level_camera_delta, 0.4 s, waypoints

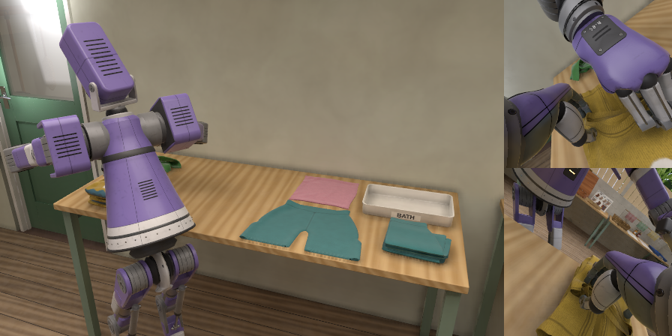R -550 790 1712, -2 100 -7, -37 -7 -93, 28, tips 16 30 123, 21 70 125, 4 75 124, -12 73 122. L -645 789 1764, -1 100 -3, -37 -4 -93, 29, tips 16 -29 122, 21 -71 124, 4 -75 124, -13 -74 122. Base. Camera 879, -1 39 92, 100 1 0

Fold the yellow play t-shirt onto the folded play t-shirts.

R502500505500500500486t500508499i500494499m500494500r500494500 L502499504500500500484t500491499i500509499m500508500r500508500
